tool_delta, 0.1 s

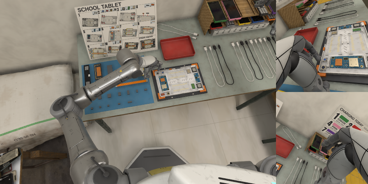R 430 490 460, 0 100 0, -6 0 100, 104, tips 9 -10 133, 25 112 135, 7 113 135, -11 113 131. L 76 903 458, 22 96 -18, -79 6 -61, 34, tips 14 -16 125, 16 -86 126, 7 -47 80, -11 -43 71. Base. Camera 956, -1 93 36, 100 1 0

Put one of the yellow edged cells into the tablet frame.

R500500500500500500500 L483515494504498482501t500500500i500500500m500500500r500500499 B500500500
